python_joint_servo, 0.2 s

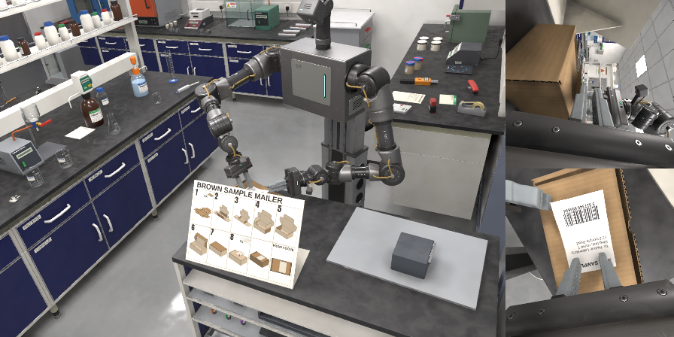R joints 77 17 -93 87 -63 -1 66, 521 -27 974, -4 37 -93, 100 3 -3, 30. L joints -3 22 -52 112 30 -9 -92, 470 72 991, 91 -41 -1, -7 -16 98, 10. Torso joints 874. Base. Camera 1415 1117 1995, -53 -65 -54, -73 68 -9
right.servo_j([1.349, 0.293, -1.628, 1.511, -1.100, -0.019, 1.144])
right.gripper.move(0.030)
left.servo_j([-0.046, 0.380, -0.906, 1.963, 0.521, -0.155, -1.611])
left.gripper.move(0.010)
torso.move(0.874)
base.move(0.000, 0.000, 0.000)

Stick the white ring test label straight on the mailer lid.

right.servo_j([1.345, 0.292, -1.630, 1.506, -1.097, -0.021, 1.140])
left.servo_j([-0.058, 0.388, -0.906, 1.978, 0.524, -0.158, -1.614])
